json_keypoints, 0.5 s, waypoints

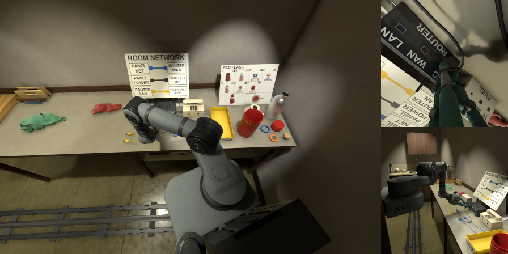R 689 120 53, 80 -30 -52, -49 18 -85, 14. Base. Camera 2 142 895, 50 -21 -84, -39 -92 0
{"arm": {"points": [592.5, 155.6, 115.8, 696.9, 116.8, 67.9, 680.2, 123.1, 38.6]}, "base": [0.0, 0.0, 0.000]}

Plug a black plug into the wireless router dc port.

{"arm": {"points": [590.5, 155.9, 113.7, 691.9, 117.6, 61.2, 682.3, 121.3, 44.0]}, "base": [0.1, 0.2, 0.000]}
